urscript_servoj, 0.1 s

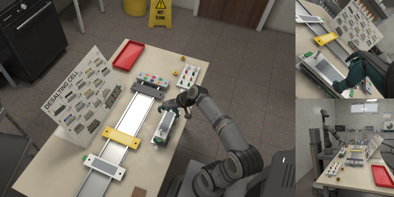R joints 44 -17 -4 121 34 57 -63, 340 -178 121, 1 4 -100, 100 3 1, 45, tips 13 0 101, 13 78 102, 5 37 62. Torso joints 386. Base. Camera 190 391 1033, 24 -54 -80, -92 -40 0
servoj([0.7685, -0.2978, -0.0748, 2.1054, 0.5892, 0.9910, -1.1003])
rq_move(114)
set_thumb([0.013, 0.000, 0.101])
set_index([0.013, 0.078, 0.102])
set_middle([0.005, 0.037, 0.062])
set_torso([0.386])
set_base([0.000, 0.000, 0.0000])

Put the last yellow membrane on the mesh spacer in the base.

servoj([0.7707, -0.3030, -0.0755, 2.0617, 0.5730, 1.0347, -1.0696])
set_middle([0.005, 0.037, 0.061])
